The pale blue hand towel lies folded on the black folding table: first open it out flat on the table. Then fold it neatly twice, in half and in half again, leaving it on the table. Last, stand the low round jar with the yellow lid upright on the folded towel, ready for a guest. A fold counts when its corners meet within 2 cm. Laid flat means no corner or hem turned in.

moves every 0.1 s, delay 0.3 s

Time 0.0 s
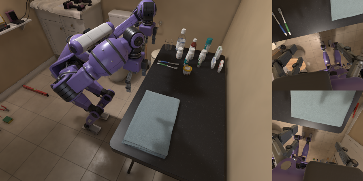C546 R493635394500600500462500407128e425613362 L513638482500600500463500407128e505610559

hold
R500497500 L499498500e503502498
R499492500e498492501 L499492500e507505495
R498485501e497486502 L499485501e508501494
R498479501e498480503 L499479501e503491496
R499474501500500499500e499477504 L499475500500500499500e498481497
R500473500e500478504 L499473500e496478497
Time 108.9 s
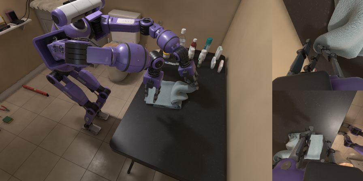C546 R518667401500600500407500538043e441581377 L594681436552583480423555531036e513616516

L514513490493501484500
L507508494496501490500
L502503497
L501499500499500498500
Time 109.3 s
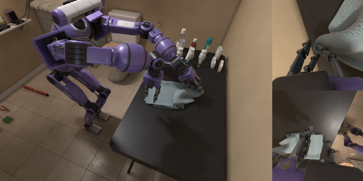C546 R518667401500600500407500538043e441581377 L602687431570566472439575525036e513624515

hold
hold
hold
L502496498500500500520
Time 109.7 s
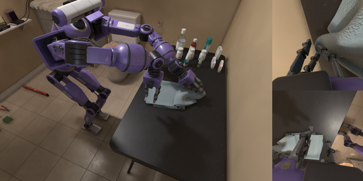C546 R518667401500600500407500538043e441581377 L604689429575558469446581522036e513627515

L505492497500500500540
L506490497
L506491498500500500540
L506490497500500500540
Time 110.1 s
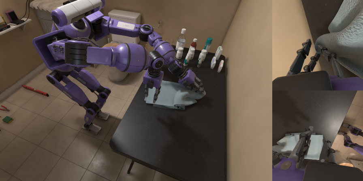C546 R518667401500600500407500538043e441581376 L605688429576558469446582522036e513627515

L506491497500500500540
L505493498500500500536
L504495499
L502497499
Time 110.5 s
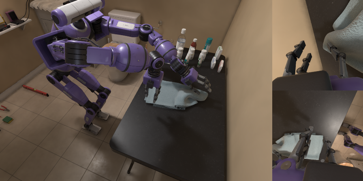C546 R518667401500600500407500538043e441581377 L608683428575558469446582522089e513626513

hold
hold
R500502500500500500465 L494480505501500502462
R500504500 L488462512502500504460e505468522
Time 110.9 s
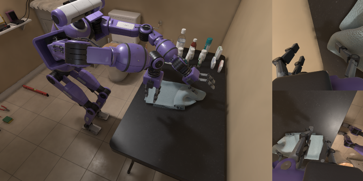C546 R518667401500600500407500538043e441581377 L609682427575558469446581522118e512625511

R501505501499500499500 L481461520504500508460e503462528
R503506502499499498500 L473473527505500512500
R507508505498498495500 L470483532506500515460
R510510507498498493500 L469490536507500516460
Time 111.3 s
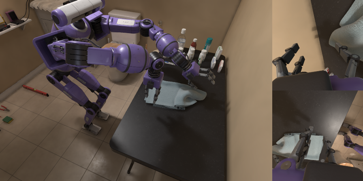C546 R518668401500600500407500538039e441581376 L605671431573561470443579523115e513618516

R512510508497498491500 L467493537507500517472
R514510509496497490500 L465495537507500517500e496483529
R515511510496497490500 L465497536507500516500e495485526
R515512510496497489500 L464498536507500516500e495489525
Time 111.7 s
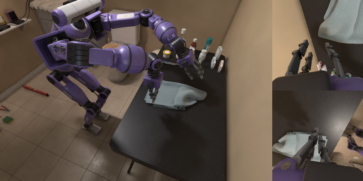C546 R521672403508600497407509535007e442582377 L592664445559578477428563529047e514607530

R515512509496498488500 L462500534506500516500e495492524
R516513509497498488500 L461501532506500516500e494493523
R516515509497497488500 L460504531506500516500e495495519
R517516509496497488500 L460506530506500515500e494497521
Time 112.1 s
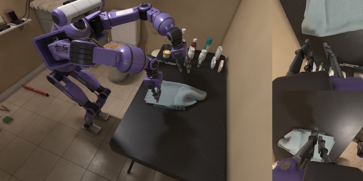C546 R528677408524597491408526530007e444582379 L576662461539591485416542534043e512601543

R517517509496498487500 L459508530506500514500e494496519
R518517510496498486500 L459510529506500513500
R518519509496497486500 L458511528506500513500
R520518508497497486500e512519504 L461512525505500512500
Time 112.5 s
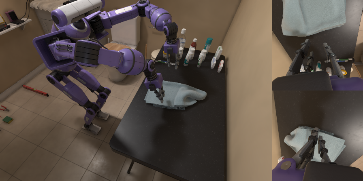C546 R536684412542590487413544525007e448584381 L559664474519598492409520537043e509598553

R523517505498498489500 L476508515503500508500
R527515500498500491500
R530511495498500493500
R532505493498500494500 L500501500501500501500
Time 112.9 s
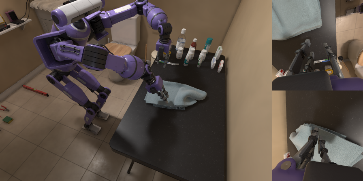C546 R544692416559579485423561519007e453591384 L542669485503600499407503538043e506598562

R533500493499500495500e511511511
R532500492499500495500
R532500491499501495500
R532500491499501495500
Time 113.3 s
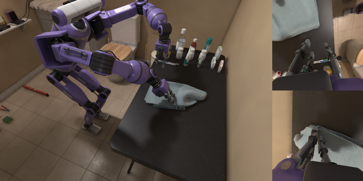C546 R558696414567573484429569517007e459600387 L541669486501600500407501538043e506598562

R532500491498500494500
R531500491498500492500e510518512
R530500492497500490500e508522510
R531500492497500489500e505527508
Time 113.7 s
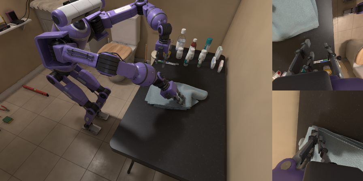C546 R572696411571568482434574516007e464606393 L541669486501600500407501538043e506598562

R531501491497501487500e505533509
R531499491497501486500
R529500492497500488500
R527498491497500490500
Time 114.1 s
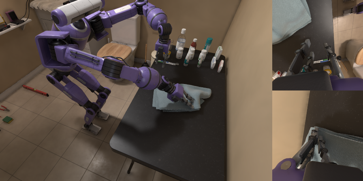C546 R586696408580556480446583513007e468615398 L541669486501600500407501538043e506598562

R518489493499500496500
R509480495500501501500
R504483496500501501500
R500495499 L499500500
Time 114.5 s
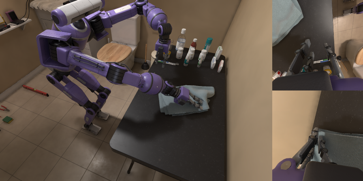C546 R598696405588543479458590510007e470629404 L541669486501600500407501538043e506598562

R500500499
hold
hold
hold
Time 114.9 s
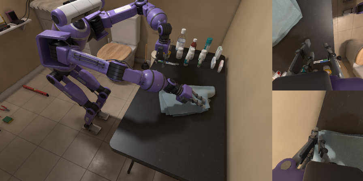C546 R599691404587544478457590511007e471626405 L541669486501600500407500538043e506598562

hold
hold
R488495504502499507500
R475490507504498514500e496454488
R470489507504498516500e494450491
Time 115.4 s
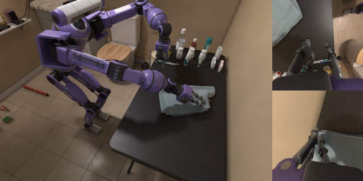C546 R599691404587544478457590511007e471626405 L541669486501600500407500538043e506598562

R470496507503498517500e495462495
R473501507503497518500e495473496
R475505507503496518500e494483495
R476507507502495517500e496492495
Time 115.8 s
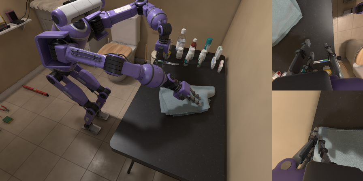C546 R591687406580558482444582513007e469611401 L541669486500600500407500538043e506598562

R477510508502495517500
R481512507502497515500
R486515505502498512500
R492514503501499508500
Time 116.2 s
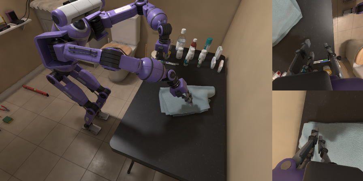C546 R579689409564576488425565512007e467603399 L541669486500600500407500538043e506598562

R496514502501500505500
R498512501501500503500
R497511502500500502500
R492507508500503501500
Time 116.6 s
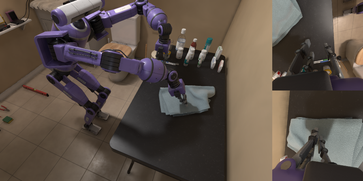C546 R573695411549587492414550510007e467607399 L541669486500600500407500538043e506598562

R485503515501506501500
R481500518501507501500
R481501517500508501500
R482501517500508501500e501481509
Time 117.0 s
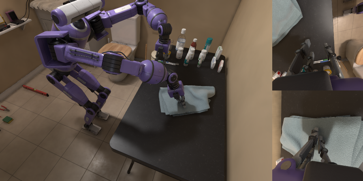C546 R571699413546588492413547512006e468609400 L541669486500600500407500538043e506598562

R481500518501507501500
R481500518501507501500
R482500517501507501500
R481501517501507501500
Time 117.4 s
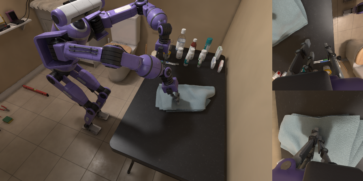C546 R563699420545589487414546523006e468601402 L541669486500600500407500538043e506598562

R482501517501508501500e500495503
R482501518501508501500e500500500
R483498516501507502500
R487487509502504504500
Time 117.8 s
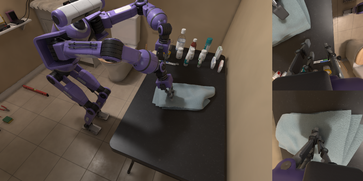C546 R554699428543589484417546533006e468595405 L541669486500600500407500538043e506599562

R492473502503501506531 L500500499500499500500
R488465490505503508500 L496500492500492500500
R479464482507506510500 L492502484500485500500
R472469473508509509500 L490503480500483500500
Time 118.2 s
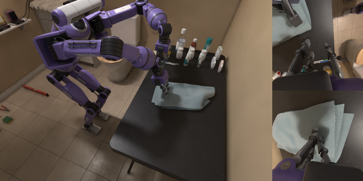C546 R547697434538591481420543542006e468593405 L541669486500600500407500538043e506598562

R467476467508513508500e472485468 L490503480500483500500
R465480464508515507500e469486468 L491503480500482500500
R465483463507516506500e468489469 L492504480500482500500
R465487462507517505500e467492470 L492504480500483500500
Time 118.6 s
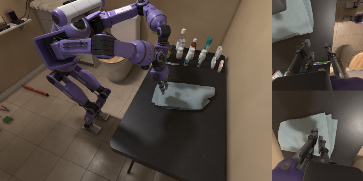C546 R539682427525596487419528552014e459585395 L538670480500600500402500520043e508599558

R466491462506517505500 L492504480500483500500
R467494463505517504500 L492504479500482500500
R469497465504518504500e468504475 L492504479499482500500e504497482
R471499465504518504500e470509476 L492505479499482500500
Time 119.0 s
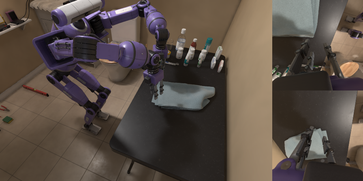C546 R523675412515599493433515572038e445580381 L534672471500600500400500493043e510599551

R472500466503518503500 L492505480500483500500
R474500468502518503500 L492505479500483500500
R475500470502518503500 L493505479500482500500
R477500471502518503500 L494506479500482500500
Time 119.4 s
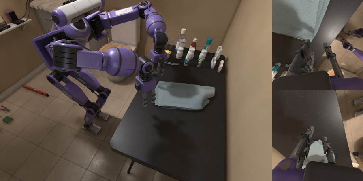C546 R509673396508600497454506589038e431581369 L531674462500600500406500465043e511598543

R478500472502518503500e479509488 L493507478500483500500
R480500473501518503500e479509489 L494507478499483500500
R483500475501517503500 L494507478499482500500
R490500485500510502500 L494507478500482500500
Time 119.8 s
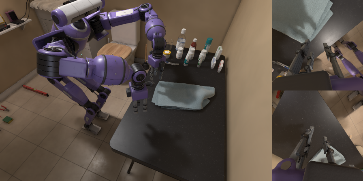C546 R498673382504600499480502598038e419583363 L528676452500600501419500441043e512599534

L494507477500483500500
R500501500500500500500 L495507477500483500500
R500500501500500500500 L495508477500482499500e497500478
R500500500 L495508477500482499500
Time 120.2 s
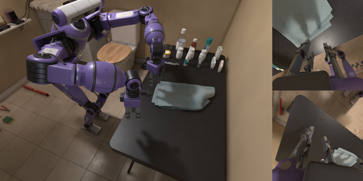C546 R491673372500600500503500600038e411586359 L525679442500600500439500421043e513601524

L496507478499484500500
L497506488499491500500
L499502496
L500499500500500500500
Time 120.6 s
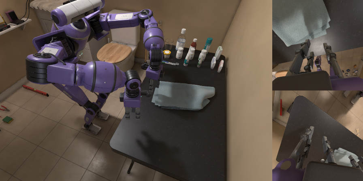C546 R491673372500600500504500600038e411585359 L522682432500600501463501407043e512602513

L500499500500500500500
L500500499500501500496
L502500498500508500500
L504500496500515501500
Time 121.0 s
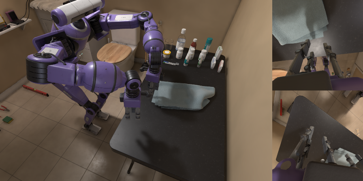C546 R491673372500600500503500600038e412585359 L522684429500600500471500404043e511604510

L506501495500517501500
R500500500 L506502495499518501500
L506502495499518501500
L506502495500517501500e499504492
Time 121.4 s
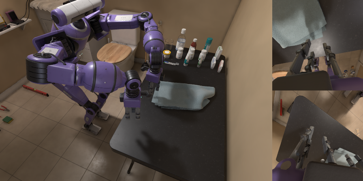C546 R491673372500600500503500600038e412585359 L523684427499600500459500409039e511605509

L506502495500517501500e498501493
L507502495499518501500
L507502494499518500500
L506505496499517500500
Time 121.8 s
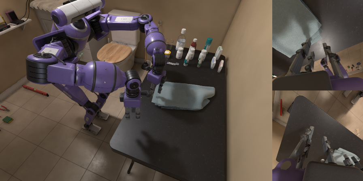C546 R491673372500600500503500600038e411586359 L525685425497600500436498423039e511607506

L507504495499517501500
L508504495499518501500
L508505495499518501500
L508505496499517500500
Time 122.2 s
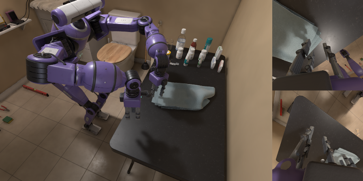C546 R491673372500600500503500600038e412586359 L528686423496600500418497443039e510609504

L508505496499517500500
L508506495499518501500
L509508495499518501500e496505490
L509511495499516500500
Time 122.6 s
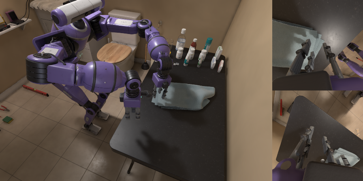C546 R491673372500600500503500600038e411586359 L532688421495600500405495468039e510613500

L507515496499512500500
L504518498499508500500
L502516499
L501511500500501500492
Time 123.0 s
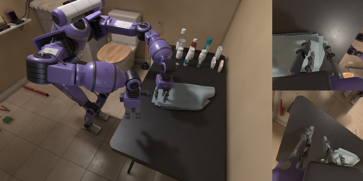C546 R491673372500600500503500600038e411586359 L536692419493600500400493495039e508616496

L502505500
L504502501500500499485
L504502501
L505502500500499500477
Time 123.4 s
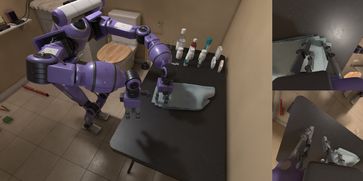C546 R491673372500600500503500600038e411586359 L537698418493600500400493502039e507621494

L504502500
L504502500500500500491
L504502500
L504502499500500500495
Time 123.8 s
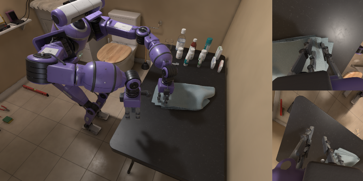C546 R491673372500600500503500600038e411586359 L539699418493600500400493502018e507621493

L505502500
L504502500
L503502500
hold
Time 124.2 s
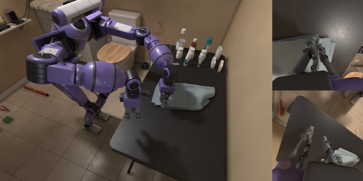C546 R491673372500600500503500600038e411586359 L541699418493600500400493502003e506622492

hold
L501500500
L503492500
L504482500
L506476501
